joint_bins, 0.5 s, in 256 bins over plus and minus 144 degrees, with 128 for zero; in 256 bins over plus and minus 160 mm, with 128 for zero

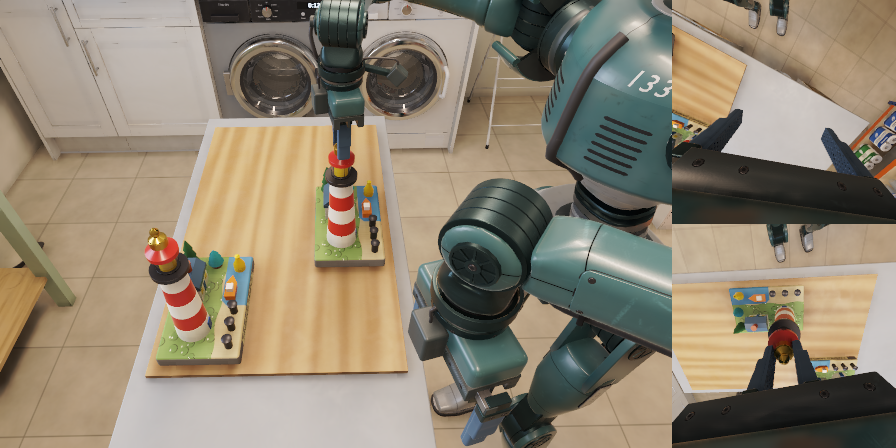R joints 93 51 -85 115 95 -96 69, 406 -197 1117, 0 -1 -100, 7 100 -1, 25. L joints 125 53 -118 111 -71 83 -128, 421 240 1149, 0 0 -100, 0 100 0, 110. Torso joints 503. Base. Camera 582 422 1595, -18 -67 -72, -96 27 -1

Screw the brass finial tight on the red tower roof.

128 128 128 128 128 128 169 0 128 128 128 128 128 128 128 255 128 128 128 128
